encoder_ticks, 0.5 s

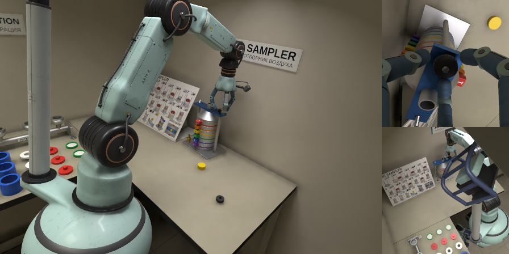R joints 17 17 86 4 68 -168, 480 -145 235, 0 0 -100, -86 51 0, 40, tips 0 -28 146, 24 14 146, -25 14 146. Torso joints 202. Base. Camera -434 -408 586, 82 36 -43, 44 -89 10
2245,2239,3022,2090,2816,142,40,0,-28,146,24,14,146,-25,14,146,202,0,0,2048

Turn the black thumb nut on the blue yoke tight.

2245,2239,3023,2090,2815,143,12,0,-18,146,15,9,146,-15,9,146,202,0,0,2048
